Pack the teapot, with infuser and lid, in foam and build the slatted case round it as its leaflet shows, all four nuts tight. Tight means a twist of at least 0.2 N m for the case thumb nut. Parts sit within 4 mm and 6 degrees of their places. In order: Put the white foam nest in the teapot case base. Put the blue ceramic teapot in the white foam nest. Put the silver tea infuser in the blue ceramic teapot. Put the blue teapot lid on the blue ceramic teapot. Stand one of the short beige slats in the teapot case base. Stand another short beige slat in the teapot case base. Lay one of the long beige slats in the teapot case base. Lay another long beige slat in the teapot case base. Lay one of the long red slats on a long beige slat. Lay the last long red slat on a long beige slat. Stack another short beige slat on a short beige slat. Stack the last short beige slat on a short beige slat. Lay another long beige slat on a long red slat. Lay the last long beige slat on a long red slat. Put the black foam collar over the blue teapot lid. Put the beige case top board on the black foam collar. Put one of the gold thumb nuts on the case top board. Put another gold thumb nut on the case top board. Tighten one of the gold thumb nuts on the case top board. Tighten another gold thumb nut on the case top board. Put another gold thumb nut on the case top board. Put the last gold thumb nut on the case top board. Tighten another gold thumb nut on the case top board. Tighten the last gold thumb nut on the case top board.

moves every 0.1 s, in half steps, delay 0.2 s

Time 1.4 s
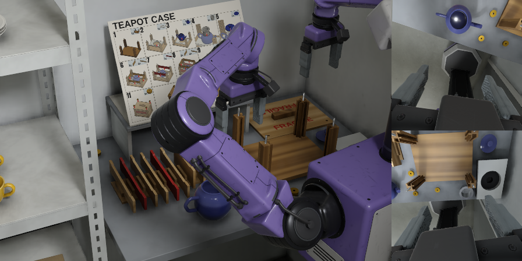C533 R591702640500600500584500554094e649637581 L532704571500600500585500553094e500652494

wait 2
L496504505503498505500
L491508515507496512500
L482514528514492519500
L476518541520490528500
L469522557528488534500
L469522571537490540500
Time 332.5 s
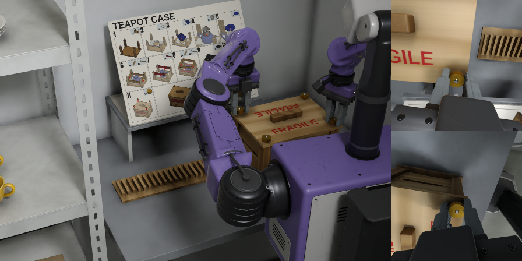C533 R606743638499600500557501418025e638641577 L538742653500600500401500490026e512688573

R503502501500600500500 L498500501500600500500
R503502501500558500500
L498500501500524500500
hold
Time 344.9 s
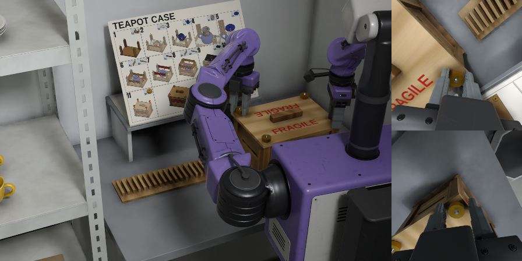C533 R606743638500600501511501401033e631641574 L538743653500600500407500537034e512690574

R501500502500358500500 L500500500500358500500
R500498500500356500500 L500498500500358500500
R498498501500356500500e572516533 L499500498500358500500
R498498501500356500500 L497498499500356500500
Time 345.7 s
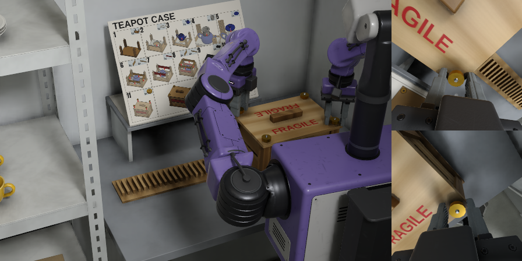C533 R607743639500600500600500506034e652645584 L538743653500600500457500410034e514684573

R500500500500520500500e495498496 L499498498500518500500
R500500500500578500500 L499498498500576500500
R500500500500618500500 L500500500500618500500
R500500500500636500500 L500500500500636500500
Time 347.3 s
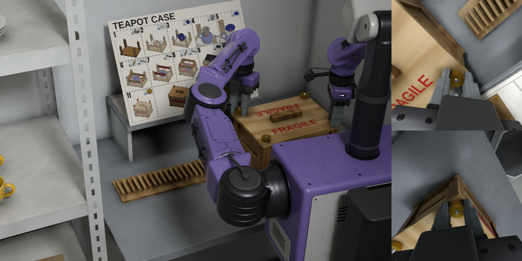C533 R605743639500600500496500400025e629641574 L538743653500600500414500550024e511691574

R502500499500456500515 L499500498500456500514
R502500499500414500509 L499500498500414500510
R502500499500376500500 L499498498500376500500e506486501
R500500500500362500500 L502498499500364500500
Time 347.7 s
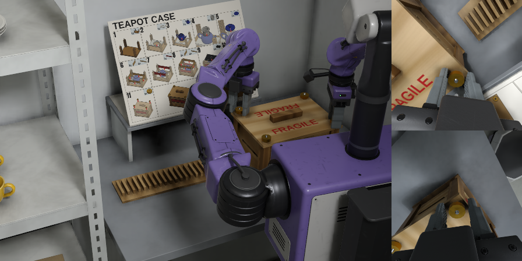C533 R605744639500600500504500400039e629641574 L538743653500600500410500543039e511691574

R500500500500358500500e574508532 L501498502500358500500
R500500500500356500500 L500500500500358500500
R498498501500356500500 L498500501500356500500
R500500500500356500500 L498498501500356500500e511484498
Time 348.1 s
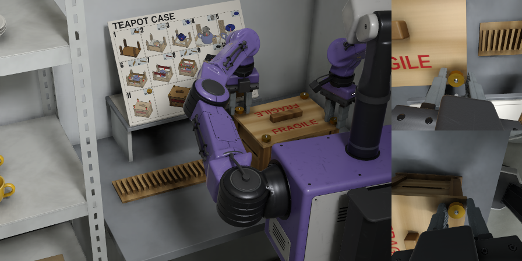C533 R606744638500600500576500435034e641642579 L538743653500600500407500464034e513687573

R501500502500358500500 L498498501500356500500
R501500502500364500500 L500500500500364500500
R501498502500400500500 L500500500500400500500
R500498500500448500466e529512513 L500500500500448500466
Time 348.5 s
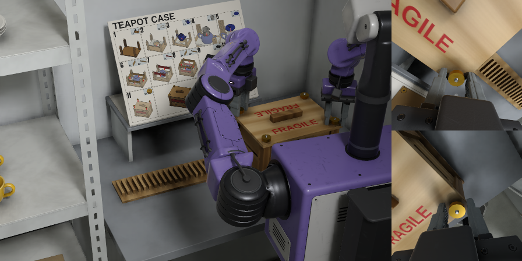C533 R607744639500600500600500506034e652645584 L538743653500600500457500410034e514684573

R500498500500520500500 L499498498500518500500
R500500500502578499500 L499500498500576500500
R500500500500618500500 L497500499500618500500e487520501
R500500500502636499500 L497500499500636500500
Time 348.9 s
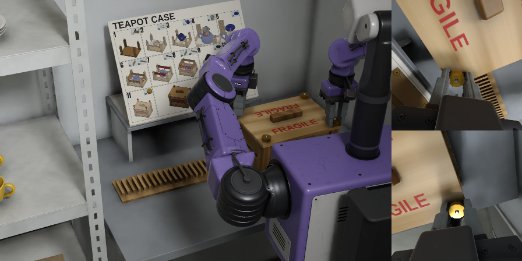C533 R607744639500600500599501516025e653646585 L539743653500600500466500406026e515684573

R500500500500642500500e433478469 L499500498500642500500
R500500500502644499500 L499500498500644500500
R500500500500644500500 L499500498500644500500
R500498500500644500500 L499500498500644500500
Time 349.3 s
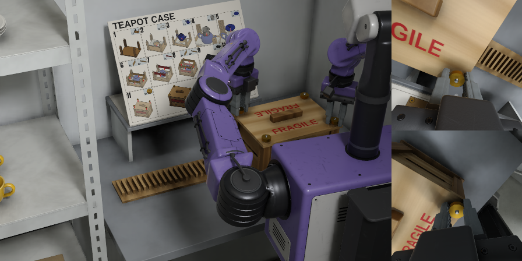C533 R606744639499600500584501445024e643642580 L538743653500600500412500452026e513687573

R502498499499644498500e432496470 L499500498500644500500e492524503
R502498499501636497500 L499500498500638500500
R502498499501600497500 L499500498500602500500
R502498499501558497500 L499500498500560500500
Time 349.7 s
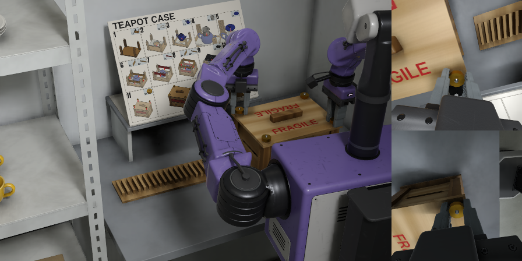C533 R605744639499600500522500402024e633641575 L538743653500600500404500526026e512690573

hold
hold
hold
R502498499500500500500
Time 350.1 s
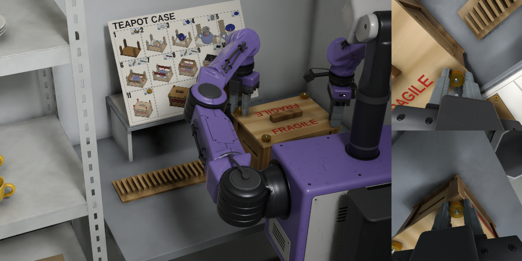C533 R605744639500600500497500400024e629642574 L538743653500600500414500550026e512691574

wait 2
R502498499500458500514 L499500498500458500515
R502498499500414500510 L497500499500414500508
R502500499500376500500 L499498498500378500500
R502500499500362500500e568504530 L502498499500362500500e504484500
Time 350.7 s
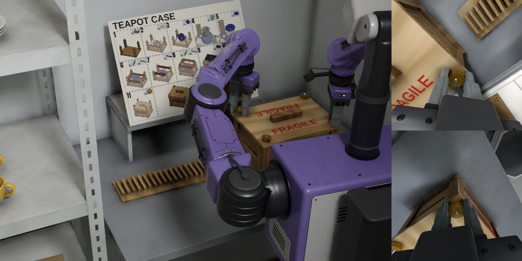C533 R605744639500600501499501400028e629641574 L538743653500600500412500548041e512691574

R500502500500358500500 L502498499500358500500
R498500501500356500500 L500500500500358500500
R498500501502356499500 L500500500500358500500
R498498501502356499500e572520533 L500500500500358500500
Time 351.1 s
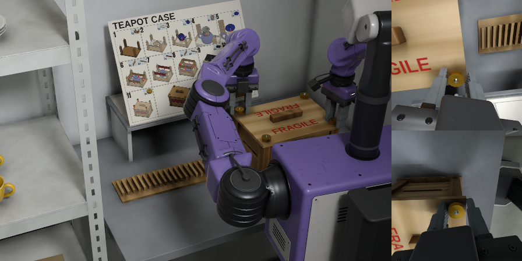C533 R606744639499600500569500428034e641642579 L538743653500600500404500473034e512687573

R500498500502358499500 L500498500500356500500
R500498500500364500500 L502498499500364500500e508486497
R501500502500400500500 L500498500500398500500
R500500500500448500466 L499500498500448500466
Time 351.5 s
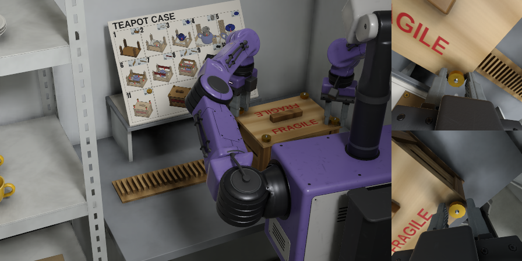C533 R607743639500600500600500497034e652645584 L539743653499600500449500414034e514684573

R500500500500518500500 L499500498500518500500
R499500498500578500500 L499500498500576500500
R499500498500618500500 L499500498500618500500
R500500500500636500500e434476470 L499500498500636500500
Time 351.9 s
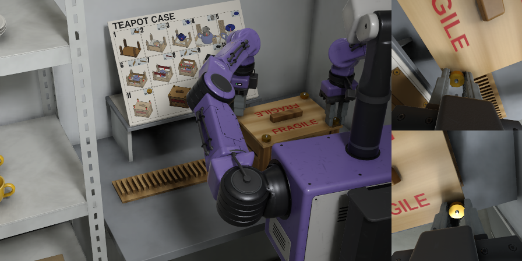C533 R607744639499600500598501522026e653646585 L539743653499600500472500404025e514684573

R500500500500642500500 L499500498500642500500
R500500500500644500500 L499500498500642500500e489524505
R500500500500644500500 L499500498500642500500
R500500500500644500500 L499500498500642500500
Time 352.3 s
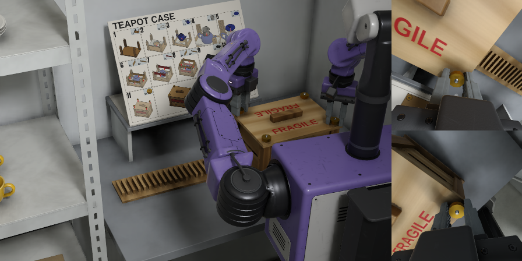C533 R606744639499600500588501453026e643642580 L539743653500600501417500445025e513687573

R500500500500644500500e430494471 L497500499500644500500
R500500500499636498500 L497500499500636500500
R500498500501600497500 L497500499500600500500
R500498500501558497500 L497500499500558500500
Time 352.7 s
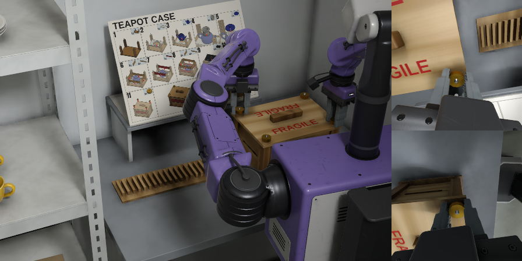C533 R606744639499600500531501405026e632641575 L538743653500600501402500518025e511690573

hold
R500498500500508500500
hold
hold
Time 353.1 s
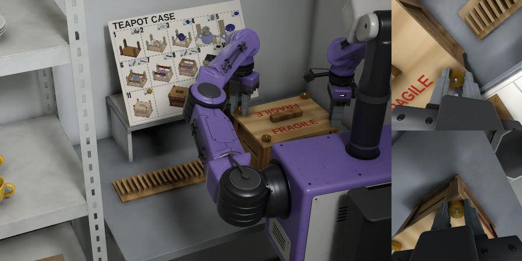C533 R605744639500600500497500400026e628641574 L538743653500600501413500550025e511690573

R499498498500458500514 L498500501498458501514
R499498498500414500508 L498500501498414501509e508494497
R499500498500378500500e563500525 L500500500500378500500
R502502499500362500500 L502500499500362500500
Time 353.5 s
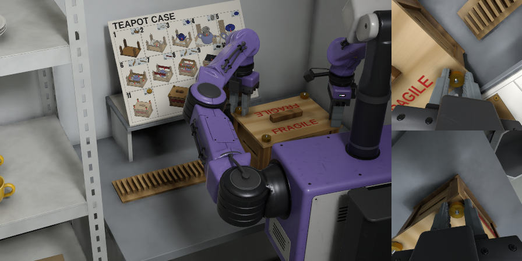C533 R605743639500600500505500400040e630641574 L538743653500600500410500543039e512690574

R503502501500358500500 L502500499500358500500
R500500500500356500500 L500498500500358500500
R500498500500356500500e574516532 L500498500500358500500e508484497
R500498500500358500500 L500498500500358500500
